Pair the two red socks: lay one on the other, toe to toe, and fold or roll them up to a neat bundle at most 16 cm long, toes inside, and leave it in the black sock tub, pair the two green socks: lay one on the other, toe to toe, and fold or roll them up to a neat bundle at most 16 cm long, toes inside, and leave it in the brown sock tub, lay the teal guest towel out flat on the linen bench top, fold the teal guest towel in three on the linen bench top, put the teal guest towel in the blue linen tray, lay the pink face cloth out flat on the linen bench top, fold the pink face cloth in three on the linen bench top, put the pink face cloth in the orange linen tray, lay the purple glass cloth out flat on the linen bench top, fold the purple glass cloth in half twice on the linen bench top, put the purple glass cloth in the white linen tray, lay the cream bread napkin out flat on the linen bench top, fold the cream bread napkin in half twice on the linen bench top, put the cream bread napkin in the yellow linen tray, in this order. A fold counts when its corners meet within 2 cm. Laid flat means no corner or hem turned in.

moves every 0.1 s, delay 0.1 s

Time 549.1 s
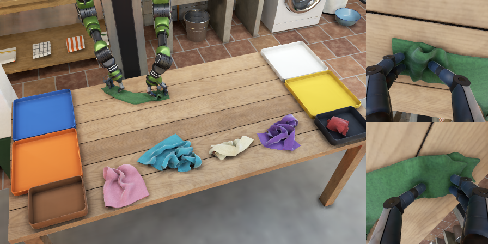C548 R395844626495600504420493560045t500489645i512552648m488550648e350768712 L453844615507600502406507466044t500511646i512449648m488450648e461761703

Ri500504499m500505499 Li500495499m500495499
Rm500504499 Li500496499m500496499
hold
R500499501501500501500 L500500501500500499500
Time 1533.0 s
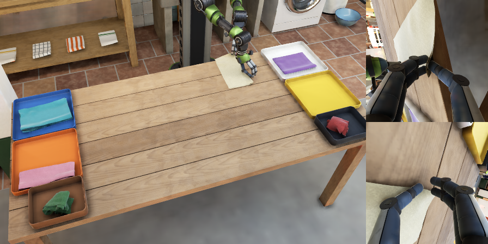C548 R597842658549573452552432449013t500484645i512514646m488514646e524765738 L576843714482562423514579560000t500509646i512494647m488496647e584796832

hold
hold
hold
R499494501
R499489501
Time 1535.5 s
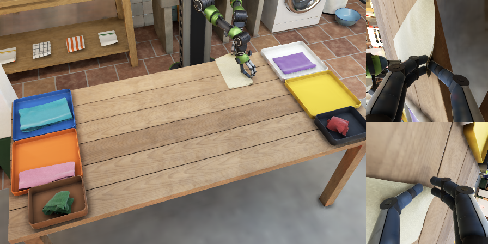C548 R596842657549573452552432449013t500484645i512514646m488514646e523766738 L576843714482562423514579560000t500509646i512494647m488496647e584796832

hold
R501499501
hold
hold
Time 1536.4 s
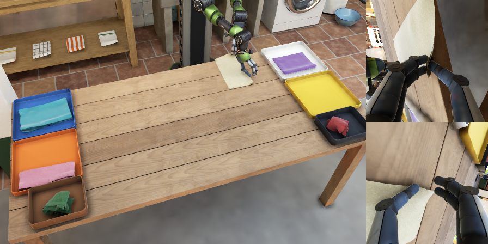C548 R597838657549573452552431449034t500473646i512525647m488524647e523766739 L576843714482562423514579560000t500509646i512494647m488496647e584796832

R466475518496500496500
R457482523495499496500
R452488527496499496500
R451492530496499496500
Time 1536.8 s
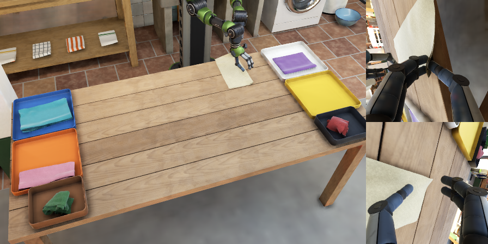C548 R587831663552569449549427452052t500465645i512534647m488534647e513779748 L576843714482562423514579560000t500509646i512494647m488496647e584796833

R452493532495500495500
R454494535495500495500
R455494537494500494500
R457495539494500494500
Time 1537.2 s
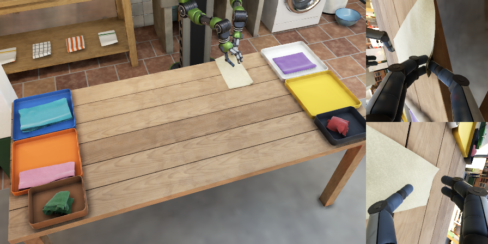C548 R571829672556563446546423456052t500465645i512534647m488534647e499789762 L576843714482562423514579560000t500509646i512494647m488496647e584796832

R459495540493500493500
R461496541493500493500
R463496543493500493500
R465497545493500493500
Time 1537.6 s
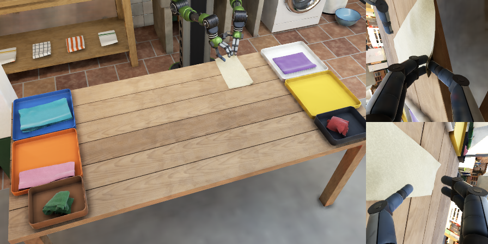C548 R558827685560555442540417462052t500465645i512534647m488534647e486795779 L576843714482562423514579560000t500509646i512494647m488496647e584796832

R468500548492500492500
R471503549491500491500
R476508547490500490500
R480512543490500490500
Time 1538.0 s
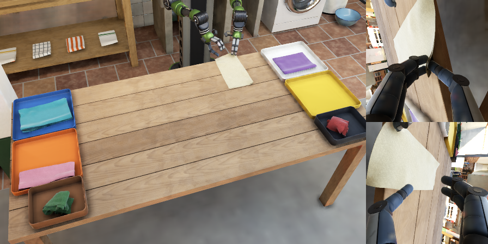C548 R548827699564544438532410469052t500465645i512534647m488534647e473796798 L576843714482562423514579560000t500509646i512494647m488496647e584796832

R485514535491500491500
R489512527493500493500
R493508517495500495500
hold
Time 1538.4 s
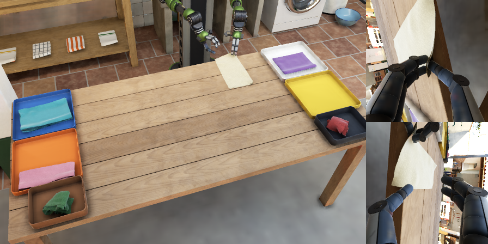C548 R543831710568532434523405478052t500465645i512534647m488534647e463792814 L576843714482562423514579560000t500509646i512494647m488496647e584796832

hold
R500500502
hold
hold
hold
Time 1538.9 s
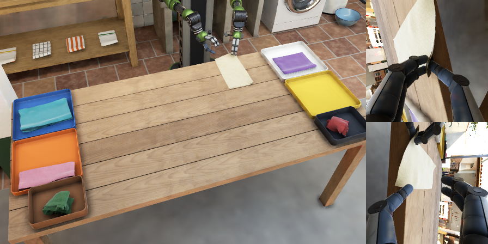C548 R543832711569530434522405479052t500465645i512534647m488534647e461791816 L576843714482562423514579560000t500509646i512494647m488496647e584796832

hold
hold
R501500500
hold
hold
R500500501
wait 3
R499503504499500499500t500505500i500495500m500495500
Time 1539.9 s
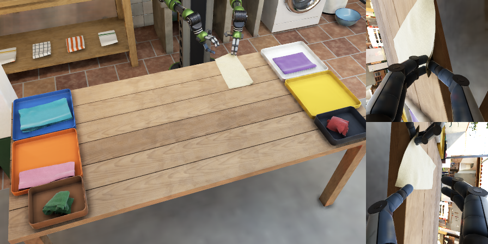C548 R543832711569530434522405479052t500465645i512534647m488534647e461791816 L576843714482562423514579560000t500509646i512494647m488496647e584796832

R497507507497500497500
R496512511495500495500t500505500i500495500m500495500
R495515514493500494500i500498500
R495517513492500493500t500511497i500492498m500491498
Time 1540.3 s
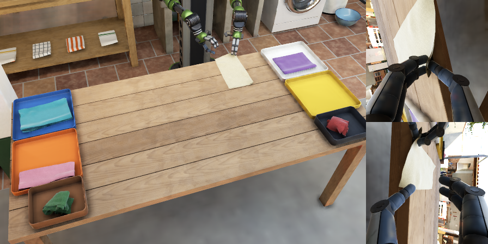C548 R542834713570526433518403482043t500470645i512530647m488530647e460791818 L576843714482562423514579560000t500509646i512494647m488496647e584796832

R495519512492500492500t500504499i500497499m500497499
R497521509492500491500t500499500i500499500m500500501
R498522506492500492500i500502501m500503501
R499524504492500492500i500502501
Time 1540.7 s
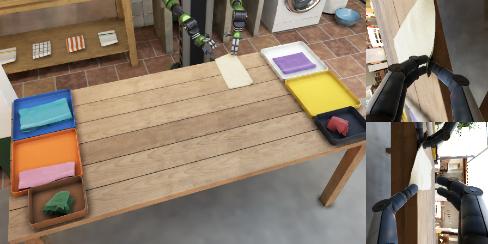C548 R541840717571513431510401491036t500473645i512526646m488527646e457789821 L576843714483562423514579560000t500509646i512494647m488496647e584796832

R500524502492500492500
R502523502492500492500
R502520499492500493500
R504514493494500494500
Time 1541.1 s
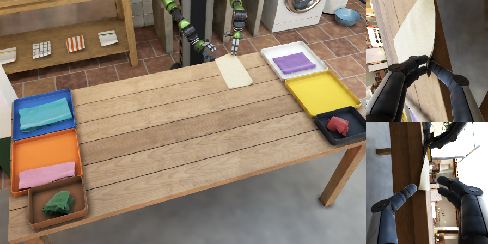C548 R542848717572501431500400500039t500471645i512527647m488528647e458790820 L576843714483562423514579560000t500509646i512494647m488496647e584796832

R506509486496501496500
R509504482
R509501482
R508499485
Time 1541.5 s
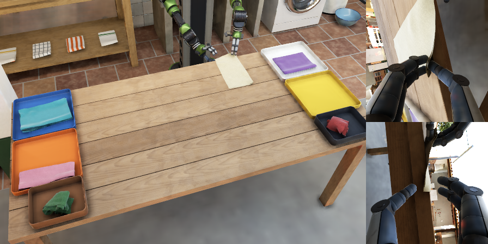C548 R544851713572494431496400504039t500471645i512527647m488528647e462792815 L576843714483562423514579560000t500509646i512494647m488496647e584796832

R506498489
R504498493
hold
hold
